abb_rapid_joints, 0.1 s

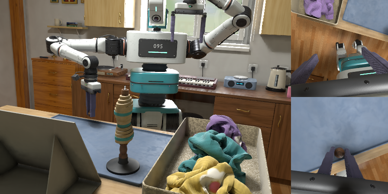R joints 84 90 -100 140 -102 80 -73, 270 -337 73, 0 0 -100, -84 -55 0, 29. L joints 129 31 -71 103 -44 115 -91, 280 120 455, 0 0 -100, 0 -100 0, 128. Torso joints 391. Base. Camera 1600 -179 514, -96 8 -25, 7 100 4
T_ROB_R: MoveAbsJ [84.3,90.3,-100.5,139.6,-102.4,79.7,-72.6], vmax, fine, tool0;
T_ROB_R: g_MoveTo 28.5;
T_ROB_L: MoveAbsJ [128.6,31.1,-70.8,103.1,-44.3,115.1,-91.2], vmax, fine, tool0;
T_ROB_L: g_MoveTo 128.0;
Set_torso [391.4];
Set_base [0.0,0.0,0.0];

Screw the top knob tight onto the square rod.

T_ROB_R: MoveAbsJ [87.5,83.8,-96.4,136.0,-96.6,84.1,-70.4], vmax, fine, tool0;
T_ROB_R: g_MoveTo 18.5;
T_ROB_L: MoveAbsJ [128.1,31.5,-71.0,104.3,-44.5,114.4,-91.0], vmax, fine, tool0;
Set_torso [397.5];
